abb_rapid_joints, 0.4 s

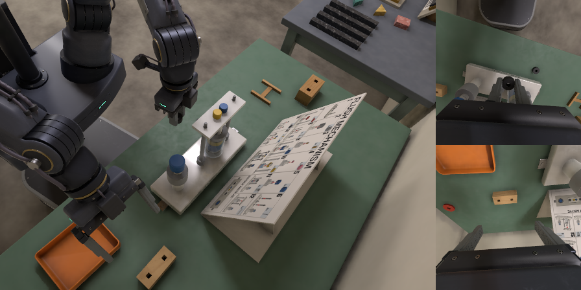R joints -31 20 -29 104 -34 29 34, 553 -228 183, 56 -8 -83, 15 99 0, 110. L joints -28 33 -3 88 -18 69 36, 467 58 163, -1 0 -100, -4 100 0, 24. Torso joints 405. Base. Camera 714 -297 758, -17 49 -86, 86 50 11
T_ROB_R: MoveAbsJ [-30.9,20.2,-28.9,103.8,-33.5,28.7,34.3], vmax, fine, tool0;
T_ROB_R: g_MoveTo 110.0;
T_ROB_L: MoveAbsJ [-27.7,33.1,-2.7,88.2,-17.7,68.8,35.9], vmax, fine, tool0;
T_ROB_L: g_MoveTo 24.3;
Set_torso [404.7];
Set_base [0.0,0.0,0.0];

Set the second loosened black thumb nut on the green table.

T_ROB_L: MoveAbsJ [-20.4,34.9,5.3,96.5,-24.5,60.1,-0.6], vmax, fine, tool0;
T_ROB_L: g_MoveTo 15.5;
